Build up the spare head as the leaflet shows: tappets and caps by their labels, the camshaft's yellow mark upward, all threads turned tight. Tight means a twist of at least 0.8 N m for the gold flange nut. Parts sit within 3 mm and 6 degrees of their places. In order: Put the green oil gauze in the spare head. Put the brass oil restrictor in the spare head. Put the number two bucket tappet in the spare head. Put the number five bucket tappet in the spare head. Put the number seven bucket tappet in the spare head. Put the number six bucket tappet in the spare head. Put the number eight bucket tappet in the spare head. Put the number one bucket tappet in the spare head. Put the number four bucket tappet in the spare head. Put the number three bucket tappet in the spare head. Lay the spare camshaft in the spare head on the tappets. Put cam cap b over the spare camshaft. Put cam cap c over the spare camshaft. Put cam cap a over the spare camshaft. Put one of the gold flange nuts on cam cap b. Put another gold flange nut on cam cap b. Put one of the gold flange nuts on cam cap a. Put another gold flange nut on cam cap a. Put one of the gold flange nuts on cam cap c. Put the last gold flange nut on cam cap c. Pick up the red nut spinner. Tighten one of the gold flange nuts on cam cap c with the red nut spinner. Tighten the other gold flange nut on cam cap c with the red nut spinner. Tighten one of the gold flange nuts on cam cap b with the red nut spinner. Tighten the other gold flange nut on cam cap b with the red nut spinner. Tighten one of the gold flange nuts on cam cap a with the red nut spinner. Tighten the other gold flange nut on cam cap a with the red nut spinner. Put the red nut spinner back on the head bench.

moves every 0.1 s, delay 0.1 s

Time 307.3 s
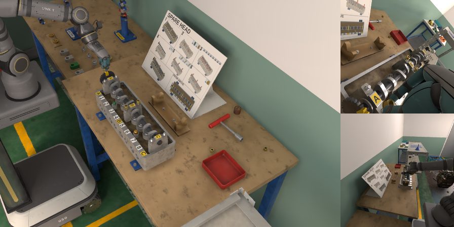C545 R436721537500600500568500427002t513528605i513549606m505538553e343654536

R499519488
hold
hold
hold
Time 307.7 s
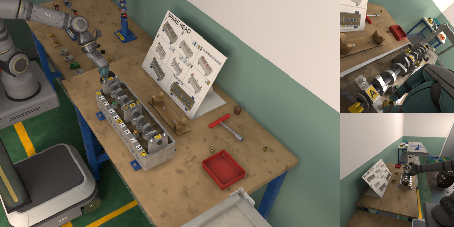C545 R436727533500600500568500426002t513528605i513549606m505538553e343654537

hold
hold
hold
R501500501
R502501501
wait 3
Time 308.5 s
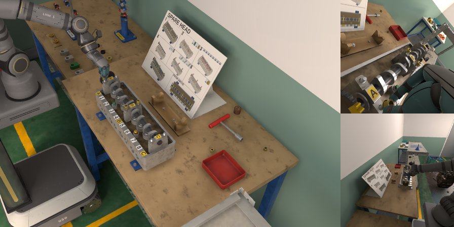C545 R436728533500600500568500426002t513528605i513549606m505538553e344654537

hold
R500502500
R500504500
R500506500
R501506500
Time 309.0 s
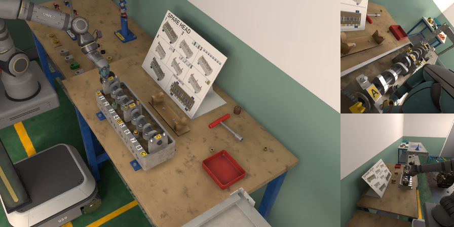C545 R436729533500600500568500426002t513528605i513549606m505538553e344654538

R501505500
hold
hold
hold
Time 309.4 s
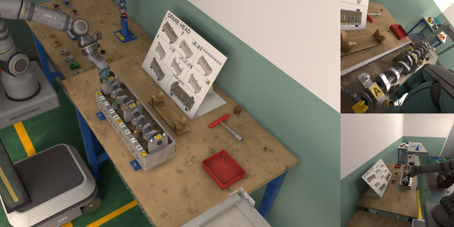C545 R436730533500600500568500426003t513527605i513549606m505538553e344654538

Rt502510497i502490497
Rt500504499i500497499
R501500500t500499500i500501500
Rt500499500i500501500
Rt500498500i500502500
Rt500498500i500502500
Rt500495499i499507499m500500501
Rt500491499i499511499m500501503
Rt500486499i500515499m500500504
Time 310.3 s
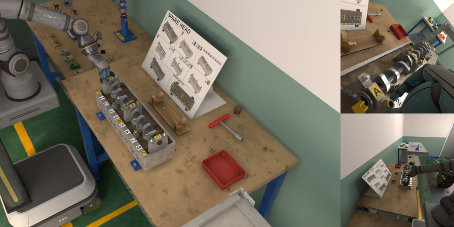C545 R436730533500600500568500426010t513523605i513553606m505538553e344654538

Rt500487500i500513500m500497505
Rt500492500m500499506
Rt500497500
Rm500501503
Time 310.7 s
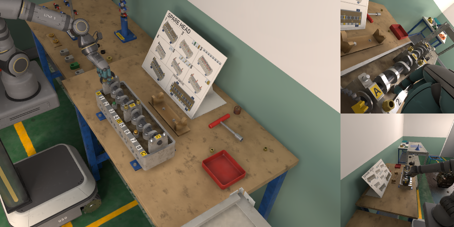C545 R436730533500600500568500426029t513510604i513568606m505536560e344654538

Rm500500502
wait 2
R500498501
R500491501
R501484505500499500500
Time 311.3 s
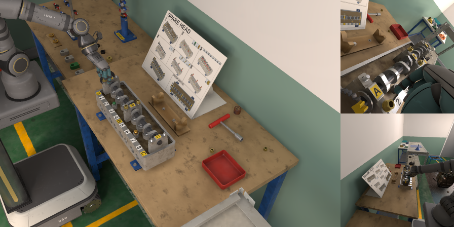C545 R436730533500600500568500426029t513510604i513568606m505536562e344654538

R504480519500494500500
R508481537500489500500
R510485554500484500500
R512490565500481500500
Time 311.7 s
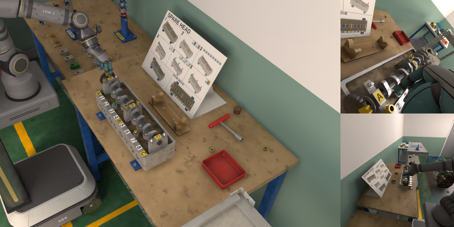C545 R438723542500600500574500433029t513510604i513568606m505536562e344654538

R512495569500480500500
R512500571500480500500
R511507571501481500500
R511513570501482500500
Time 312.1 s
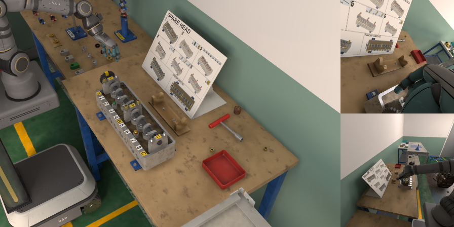C545 R442723564500600499587500450029t513510604i513568606m505536562e349654545

R511519568501483500500
R511523567501484500500
R510526567500484500500
R510527567501484500500
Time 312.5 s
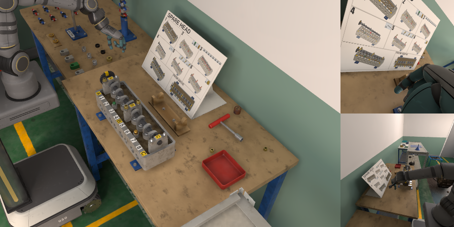C545 R445728582500600500593500464029t513510604i513568606m505536562e353655555

R510528565506487499500
R511528562512490499500
R512527560518494499500
R514526557522497499500
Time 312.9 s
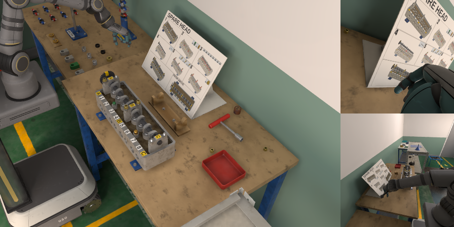C545 R449738606500600508598502478029t513510604i513568606m505536562e360660570

R516524554525500498500
R517522550526502497500
R519520546526504496500
R521519542525506495500
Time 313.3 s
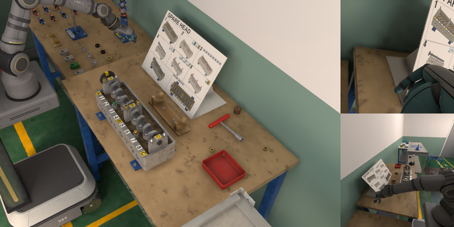C545 R454744621502595530598504479029t513510604i513568606m505536562e365663575

R523518537525507493500
R525517532524509493500
R527516525523511492500
R528516519522512491500
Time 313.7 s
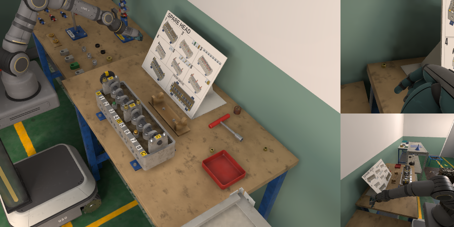C545 R461750634512584553596504473029t513510604i513568606m505536562e370670581

R528517512520514491500
R528517506519515490500
R528517500517517490500
R528517496515517490500
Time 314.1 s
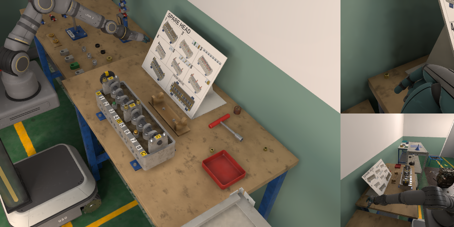C545 R470755638528570566591502460029t513510604i513568606m505536562e372679591

R530515497512515492500
R534514502509511494500
R538512508505507496500
R542512511
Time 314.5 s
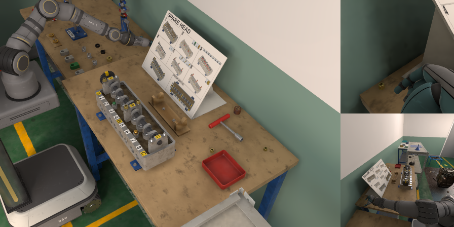C545 R482760639544558569584500446029t513510604i513568606m505536562e374696601

R541510506
R539508498
R534506491
R529504487
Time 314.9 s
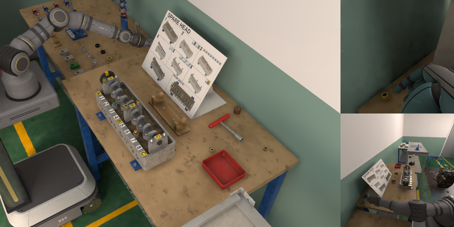C545 R495763639546557568583500445029t513510604i513568606m505536562e383706599

R519502489
R511500493
hold
hold
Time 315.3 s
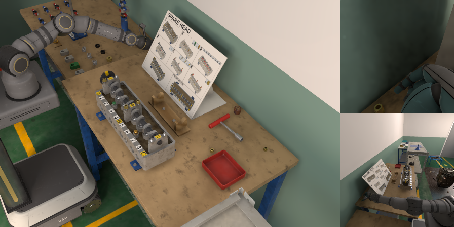C545 R499764637546557568583500445029t513510604i513568606m505536562e387708596

hold
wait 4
R499499499
hold
hold
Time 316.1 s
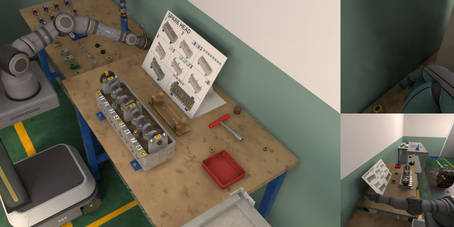C545 R499764637546557568583500445029t513510604i513568606m505536562e387708596

hold
hold
R505504505t500506500i500495500
R509509511t500512500i500489500
R511513515t500512500i500488500
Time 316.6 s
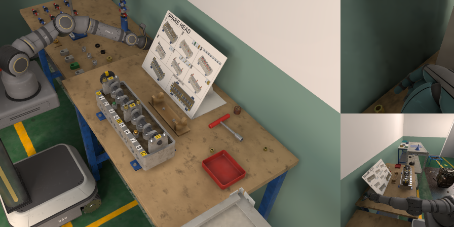C545 R500764637546557568583500445026t513512604i513566606m505536562e387708596

R510513516t500503500i500497499
R506510512t501507499i501493498m500500498
Rt500502500i500497500m499500500
Rt500503500m500500501
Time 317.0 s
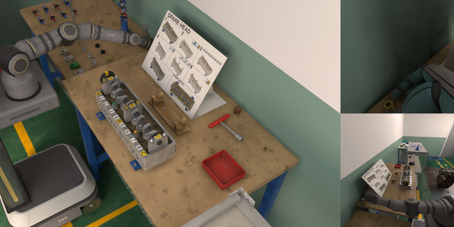C545 R503768642546557568583500445011t513523604i513555605m505536561e390720594

Ri500500501m500500501
Rt500506499i501494499m500500499
Rt500501500i499500500m500501500
Rt500501500i500498500m500500501
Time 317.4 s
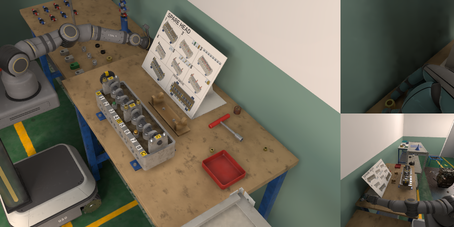C545 R503768642546557568583500445007t513525604i514553605m505536562e390720594

Rt500502501i500497501m500500501
R500499500i500495500
Rt500504500i501494500
Ri501493500
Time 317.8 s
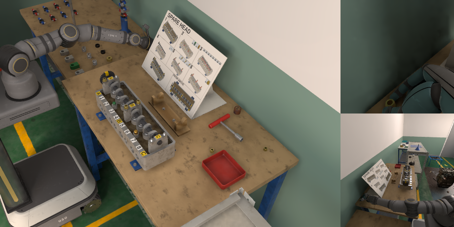C545 R503768642546557568583500445004t513527605i513550606m505537563e390720594

Rt500504499i501495499m500500499
Rt501508498i501492497m500500497
hold
Rt501512497i501490496m500500497
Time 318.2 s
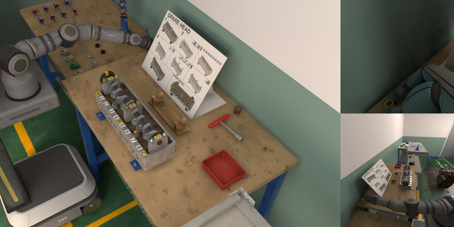C545 R503768642546557568583500445003t513527605i514548607m505537561e390720594

Rm500500497
hold
hold
Ri502489497m500500497
hold
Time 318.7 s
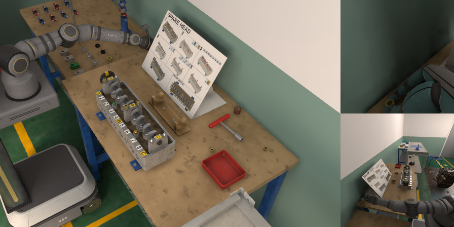C545 R503768642546557568583500445002t513528605i513549606m505537558e390720594

hold
hold
Rt501513496i502485495m500501498
R500499499t501514496
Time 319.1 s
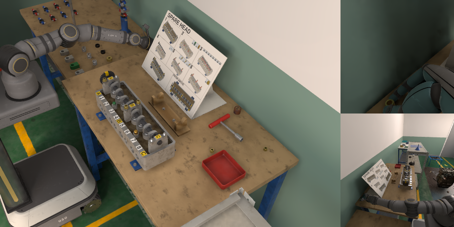C545 R503768642546557568583500445002t513528605i514549607m505537555e390720594

hold
R499498499t502514496m500500499
R495495498
R488492497500501500500
R477492494500503500500
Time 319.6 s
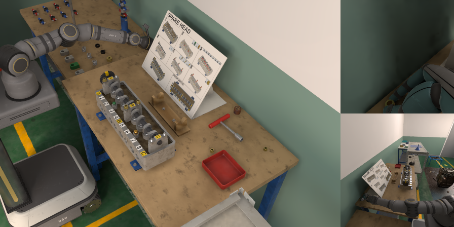C545 R502767642546557568583500445002t513528605i513549607m505538553e389718595

R468495491500504500500
R463497485500505500500
R462499480500505500500
R464500477500506500500
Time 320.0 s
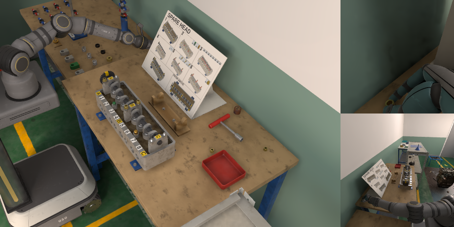C545 R494766640548557567581500442002t513528605i513549607m505538553e381711601

R467501476500506501500
R475504480
R484507486500503500500
R492507492
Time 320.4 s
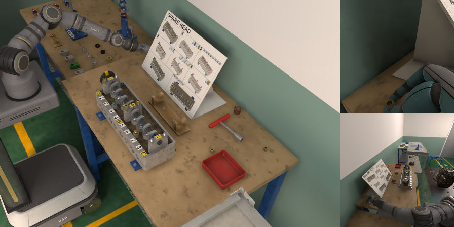C545 R484766633552557564578500437002t513528605i513549607m505538553e371704605

R497505496
hold
hold
hold
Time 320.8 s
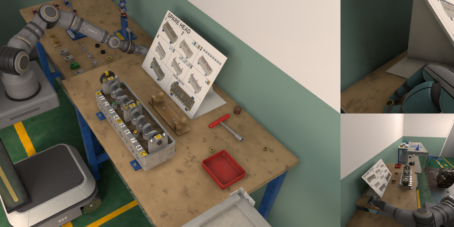C545 R482768632553556563577500436002t513528605i513549607m505538553e369704606

Rt501507498i501492498
Rt499500500i500499500
Rt500499500i500501500
Rt500498500i500501500
Rt501498500i500502500
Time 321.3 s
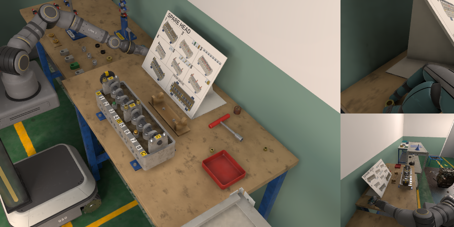C545 R482768632553556563577500436005t512527605i513550607m505538553e369704606

Rt501497500i500503500
Rt500493499i499509498m500500502
Rt500489499i500512498m500499506
Rt500485499i500515498m500500505
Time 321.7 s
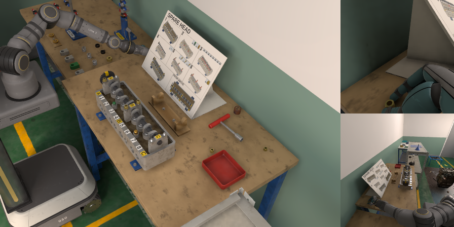C545 R482768632553556563577500436011t513522605i513555606m505537554e369704606

Rt500489500i500512500m500500502
Rt500494500i500507500m500500504
hold
Rm500500504
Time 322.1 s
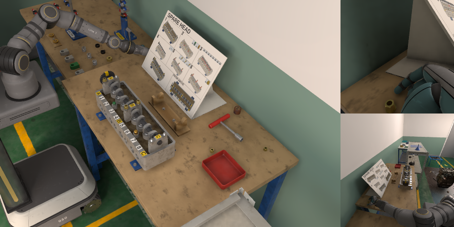C545 R482768632553556563577500436030t513510604i513568605m505537559e369704606

Rm500500502
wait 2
R500496500
R500489500499499501500
R500484500496496501500
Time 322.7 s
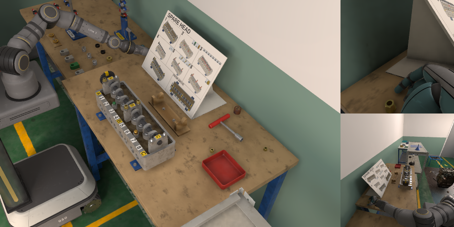C545 R482768632553556563577500436030t513510604i513568605m505537562e369704606

R500483500492492502500
R500485501488488502500
R500487501485485502500
R500488502483484502500
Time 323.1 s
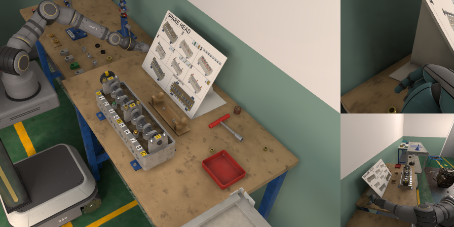C545 R481764632548562563581497442030t513510604i513569605m505537562e371698603

R500490502482483503500
R500491503482483503500
R500491502482483503500
R500491503483483503500
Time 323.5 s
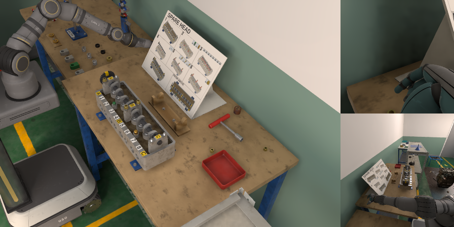C545 R481761633535574557590490458030t513510604i513569605m505537562e376690597

R500491503483483503500
R501492502483483503500
R501493502483482502500
R502494501482482502500
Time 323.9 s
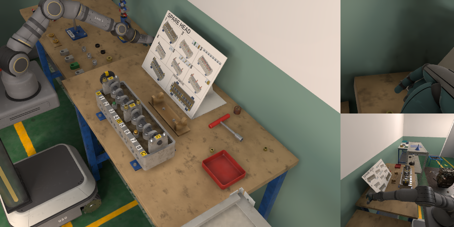C545 R480759633522585547597487477030t513510604i513569605m505537562e381685589

R503496501482482503500
R503496501482483503500
R504497501483483503500
R504498500483483503500
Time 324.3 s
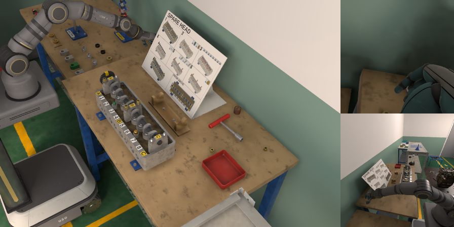C545 R481758633511595531599488501030t513510604i513569605m505537562e389684580

R504499500483483503500
R504500500483483503500
R504501500483484502500
R503502500485485502500
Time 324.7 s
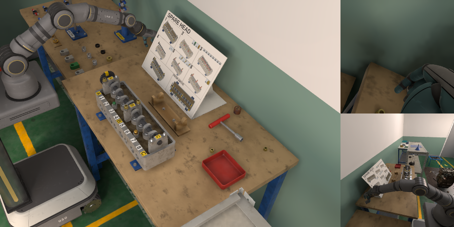C545 R481758633504599516598493519030t513510604i513569605m505537562e392687578

R502504500488488502500
R502504500492492502500
hold
R501501499498498500500
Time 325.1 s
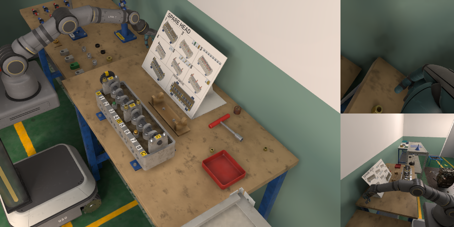C545 R482759633500600502594499533030t513510604i513569605m505537562e396693578

R500500500
hold
hold
hold
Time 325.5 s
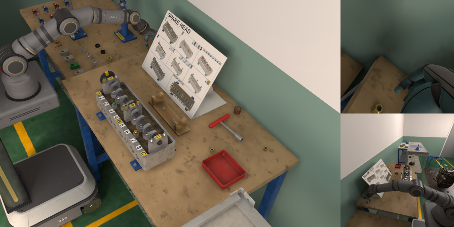C545 R482760633500600500594500535030t513510604i513569605m505537562e396693578

R500508500500501500500t500506500i500494500
R501516500500502500500t500511500i500489500
R501523500t500512500i500488500
R501522499500502500500t500502500i500498500
